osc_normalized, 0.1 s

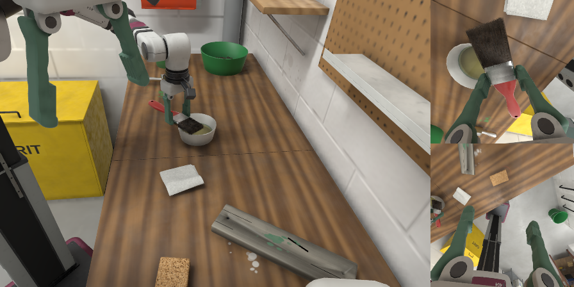R 526 43 440, 0 0 -100, 0 -100 0, 100. L 272 434 111, -1 -1 -100, -13 -99 1, 50. Camera 788 -106 594, -44 65 -62, 80 60 5

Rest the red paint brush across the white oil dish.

[0.000, 0.000, 0.000, 0.000, 0.000, 0.000, -1.00, 0.041, 0.143, -0.036, -0.009, -0.002, 0.157, 0.40]
